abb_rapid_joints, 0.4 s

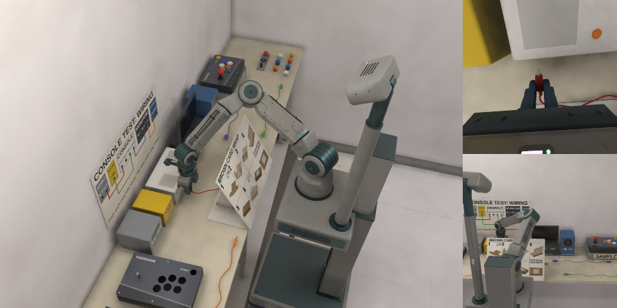R joints -159 -61 -118 98 -61 62 59, 567 170 82, 0 0 -100, 5 -100 0, 12. Torso joints 595. Base. Camera 28 1195 1505, 22 -66 -72, -94 -33 1
MoveAbsJ [-159.2,-60.7,-118.2,98.3,-61.1,61.7,59.4], vmax, fine, tool0;
g_MoveTo 11.9;
Set_torso [595.0];
Set_base [0.0,0.0,0.0];

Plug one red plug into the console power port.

MoveAbsJ [-159.5,-61.4,-118.7,97.7,-61.5,61.5,59.1], vmax, fine, tool0;
g_MoveTo 6.1;
Set_base [-0.1,0.0,0.0];
